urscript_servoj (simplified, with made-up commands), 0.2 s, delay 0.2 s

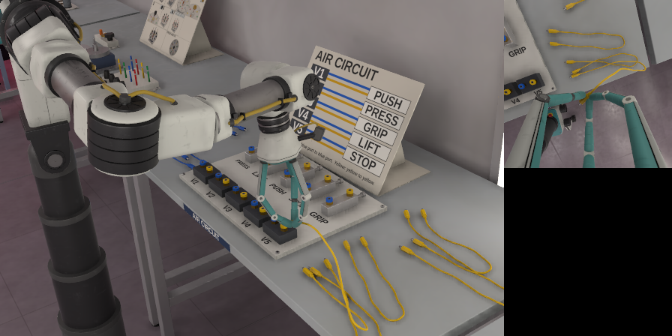R joints 25 85 -34 113 -106 82 -22, 394 -438 162, 8 -10 -99, -67 -74 2, 5, tips 0 -12 199, 5 6 197, -4 5 197. Torso joints 520. Base. Camera -86 -1457 902, 32 82 -48, 91 -40 -7
servoj([0.4295, 1.4802, -0.5869, 1.9665, -1.8446, 1.4343, -0.3771])
rq_move(248)
set_thumb([0.000, -0.012, 0.199])
set_index([0.005, 0.006, 0.197])
set_middle([-0.004, 0.005, 0.197])
set_torso([0.520])
set_base([0.000, 0.000, 0.0000])

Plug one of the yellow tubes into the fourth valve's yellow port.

servoj([0.4379, 1.6437, -0.5683, 2.0849, -1.8021, 1.3038, -0.6487])
rq_move(236)
set_thumb([0.000, 0.008, 0.191])
set_index([-0.013, -0.007, 0.188])
set_middle([0.014, -0.008, 0.187])
